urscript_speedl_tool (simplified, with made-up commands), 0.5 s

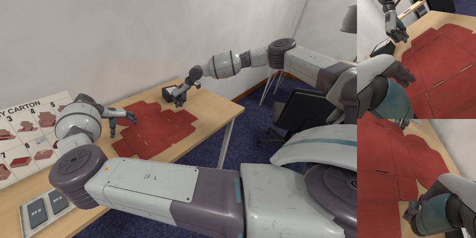R 4 634 951, 5 100 8, -100 6 -7, 0, tips 47 78 128, 30 53 79, 7 50 80. L -309 614 690, 8 99 8, -75 11 -66, 119, tips 22 14 152, 30 -130 154, 6 -130 155. Base. Camera 1480, 0 62 78, 100 1 0

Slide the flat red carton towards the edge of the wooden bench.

right: speedl(in_tool([-0.012, 0.009, 0.057, 0.01, 0.01, -0.03]), a=5)
right: rq_move(255)
right: set_thumb([0.000, 0.000, 0.000])
right: set_index([0.000, 0.000, 0.000])
right: set_middle([0.000, 0.000, 0.000])
left: speedl(in_tool([-0.005, 0.007, 0.037, 0.00, 0.00, 0.00]), a=5)
left: rq_move(1)
left: set_thumb([0.000, 0.000, 0.000])
left: set_index([0.000, 0.000, 0.000])
left: set_middle([0.000, 0.000, 0.000])
set_base([0.000, 0.000, 0.000])
